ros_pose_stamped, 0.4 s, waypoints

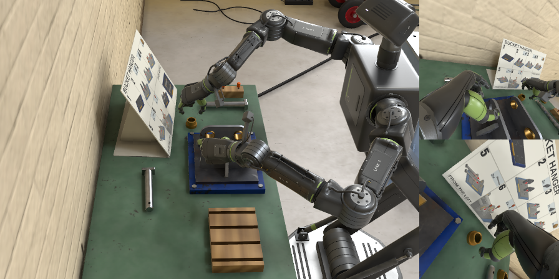R 621 -154 917, 1 -34 -94, 100 2 0, 32, tips 15 15 124, 15 79 126, 6 43 74, -10 41 66, -21 40 59. L 559 158 1021, 1 -84 -54, -100 -2 1, 36, tips 15 -11 124, 15 -82 125, 6 -43 74, -10 -40 66, -21 -39 59. Base. Camera 646 1501 2072, -4 -79 -61, -100 3 3
right_pose: {position: {x: 0.6207, y: -0.1537, z: 0.9171}, orientation: {x: 0.689, y: 0.704, z: -0.120, w: 0.124}}
right_gripper: {position: 0.0316}
right_thumb: {thumb_x: 0.0151, thumb_y: 0.0146, thumb_z: 0.1243}
right_index: {index_x: 0.0153, index_y: 0.0790, index_z: 0.1256}
right_middle: {middle_x: 0.0062, middle_y: 0.0435, middle_z: 0.0741}
right_ring: {ring_x: -0.0101, ring_y: 0.0405, ring_z: 0.0656}
right_little: {little_x: -0.0212, little_y: 0.0395, little_z: 0.0592}
left_pose: {position: {x: 0.5586, y: 0.1583, z: 1.0212}, orientation: {x: 0.627, y: -0.613, z: 0.341, w: 0.339}}
left_gripper: {position: 0.0363}
left_thumb: {thumb_x: 0.0148, thumb_y: -0.0113, thumb_z: 0.1242}
left_index: {index_x: 0.0152, index_y: -0.0820, index_z: 0.1254}
left_middle: {middle_x: 0.0061, middle_y: -0.0433, middle_z: 0.0740}
left_ring: {ring_x: -0.0097, ring_y: -0.0402, ring_z: 0.0659}
left_little: {little_x: -0.0215, little_y: -0.0394, little_z: 0.0593}
base: {forward: 0.0000, left: 0.0000, turn_left: 0.000}

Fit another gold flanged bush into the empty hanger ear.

right_pose: {position: {x: 0.6192, y: -0.1537, z: 0.8765}, orientation: {x: 0.689, y: 0.704, z: -0.120, w: 0.124}}
right_thumb: {thumb_x: 0.0152, thumb_y: 0.0140, thumb_z: 0.1243}
right_index: {index_x: 0.0153, index_y: 0.0792, index_z: 0.1256}
right_middle: {middle_x: 0.0062, middle_y: 0.0433, middle_z: 0.0737}
right_ring: {ring_x: -0.0101, ring_y: 0.0406, ring_z: 0.0650}
right_little: {little_x: -0.0210, little_y: 0.0397, little_z: 0.0587}
left_pose: {position: {x: 0.5584, y: 0.1577, z: 1.0211}, orientation: {x: 0.627, y: -0.613, z: 0.341, w: 0.339}}
left_gripper: {position: 0.0364}
left_thumb: {thumb_x: 0.0149, thumb_y: -0.0111, thumb_z: 0.1242}
left_index: {index_x: 0.0144, index_y: -0.0820, index_z: 0.1253}
left_middle: {middle_x: 0.0061, middle_y: -0.0436, middle_z: 0.0735}
left_ring: {ring_x: -0.0098, ring_y: -0.0400, ring_z: 0.0654}
left_little: {little_x: -0.0212, little_y: -0.0393, little_z: 0.0587}
base: {forward: 0.0000, left: -0.0001, turn_left: 0.000}
